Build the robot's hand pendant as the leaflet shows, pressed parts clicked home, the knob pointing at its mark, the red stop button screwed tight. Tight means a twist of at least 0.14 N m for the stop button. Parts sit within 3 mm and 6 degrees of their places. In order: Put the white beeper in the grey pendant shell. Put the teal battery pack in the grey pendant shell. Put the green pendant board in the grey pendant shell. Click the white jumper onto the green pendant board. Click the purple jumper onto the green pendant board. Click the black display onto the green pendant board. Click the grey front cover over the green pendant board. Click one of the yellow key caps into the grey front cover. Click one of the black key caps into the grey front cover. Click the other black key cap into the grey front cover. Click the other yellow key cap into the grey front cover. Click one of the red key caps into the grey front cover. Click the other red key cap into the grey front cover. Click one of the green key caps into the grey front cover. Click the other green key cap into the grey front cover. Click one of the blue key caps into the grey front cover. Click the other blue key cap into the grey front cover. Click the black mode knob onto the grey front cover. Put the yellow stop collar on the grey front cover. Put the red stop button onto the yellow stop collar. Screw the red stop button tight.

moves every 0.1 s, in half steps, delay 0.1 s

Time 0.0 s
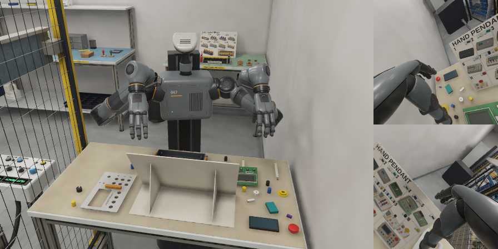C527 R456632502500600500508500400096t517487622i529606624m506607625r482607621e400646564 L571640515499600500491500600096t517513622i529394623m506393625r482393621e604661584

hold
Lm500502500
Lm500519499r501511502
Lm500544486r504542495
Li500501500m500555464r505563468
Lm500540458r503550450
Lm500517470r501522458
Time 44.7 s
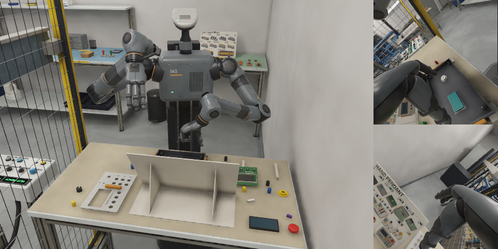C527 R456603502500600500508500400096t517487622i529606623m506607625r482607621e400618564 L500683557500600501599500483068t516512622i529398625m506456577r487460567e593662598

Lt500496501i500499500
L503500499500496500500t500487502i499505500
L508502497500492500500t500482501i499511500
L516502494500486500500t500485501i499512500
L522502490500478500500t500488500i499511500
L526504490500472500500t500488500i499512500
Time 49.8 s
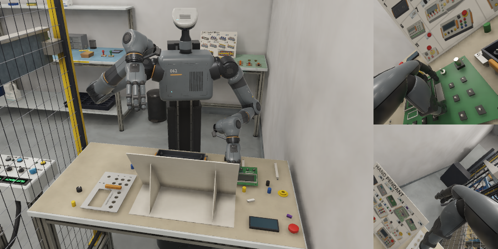C527 R456603502500600500508500400096t517487622i529606623m506607625r482607621e400618564 L550711536503600498501502600036t517490624i527418625m506456575r487460567e591673640

L503502499t500499500i500501500
L504504500t501496500i500503500
Lt500494500i499505500
L502504501t500495500i500505500
Li500505500
R501500498 Lt500496500i500504500
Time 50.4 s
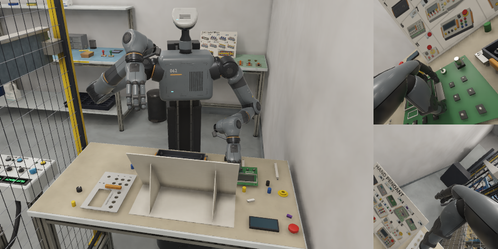C527 R456603503500600500508500400096t517487622i529606623m506607625r482607621e400618564 L550711536503600499501501600031t517488624i526423625m506456575r487460567e592672640

Li500504500
Lt500496500i500504500
Lt500495500i500504500
Lt500495500i500499500
Lt500495500i500499500
L500502500t500495500
L501500498t500494500
L501494498t500498500i500501500
L501488498499500502500t501488498i499512498m500500498r500500499
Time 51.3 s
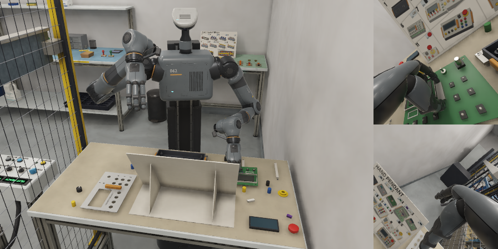C527 R456603502500600500508500400096t517487622i529606623m506607625r482607621e400618564 L550711536503600499501501600026t517483624i526425625m506456575r487460567e592672640

L501484498501500503500t502477494i498524493m500500497r500500497
L500484500t502473493i498525492m500500497
L499484502499500502500t502480494i499517494m500500497r500500497
L499482502499500502500t501488496i499510497m500500497r500500497
L497484501t499513505i501487506m500500504r500500503
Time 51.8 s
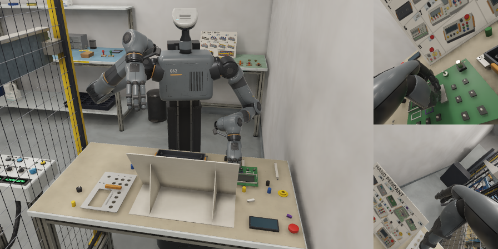C527 R456603502500600500508500400096t517487622i529606623m506607625r482607621e400618564 L550707535502600499501501600000t518460619i524448619m506456571r487460564e592672639

L498484499501500503500t499509505i501490506
L498482499t499505504i500494505m500500504
L500482500t500497501i500501501
L503484499t500494500i499506500
L503486499501500503500t500494500i499507500
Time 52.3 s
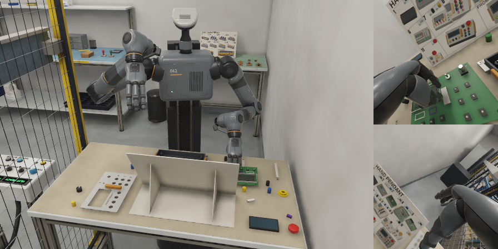C527 R456603502500600500508500400096t517487622i529606623m506607625r482607621e400618564 L550702536500600499501501600001t517466624i525440625m506456575r487460566e593672638

L500490500t500495500
L500494500t500495500i500506499
Lt501491497i499512496m500500499r500500499
Lt502480491i498522489m500500497r500500497
L499500502t504470485i497531482
